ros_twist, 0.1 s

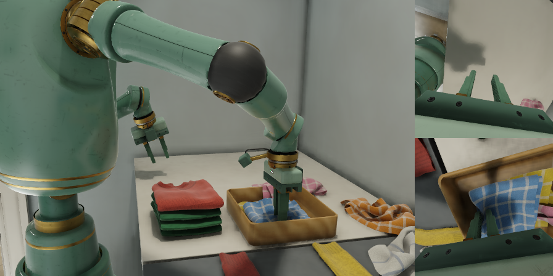R 382 -431 843, -2 -5 -100, 41 91 -5, 12. L 344 68 870, 33 -3 -94, 86 -39 32, 36. Base. Camera -233 -977 1222, 58 78 -24, 81 -59 1

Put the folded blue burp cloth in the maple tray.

right_twist: {linear: {x: -0.003, y: -0.022, z: 0.000}, angular: {x: 0.00, y: 0.00, z: 0.00}}
right_gripper: {position: 0.023}
left_twist: {linear: {x: 0.000, y: 0.000, z: 0.000}, angular: {x: 0.00, y: 0.00, z: 0.00}}
left_gripper: {position: 0.036}
cmd_vel: {linear: {x: 0.000, y: 0.000}, angular: {z: 0.00}}
